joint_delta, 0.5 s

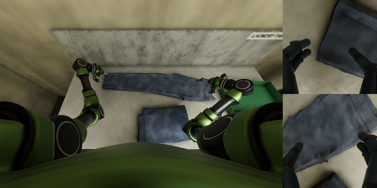R joints 50 13 112 60 -106 102, 482 -487 150, 38 0 -93, -60 -76 -25, 115, tips 0 -67 146, 12 65 147, -12 65 147. L joints 23 24 87 44 -103 97, 610 351 66, 12 -1 -99, 31 -95 4, 79, tips 0 48 145, 12 -47 147, -12 -47 147. Torso joints 609. Base. Head 0 63. Camera 97 0 775, 45 0 -89, 0 -100 0

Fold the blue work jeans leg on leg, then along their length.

R500500500500500500499t500501500i500500500m500499500 L492574383489411314501t500500500i500499500m500499500 B500500500
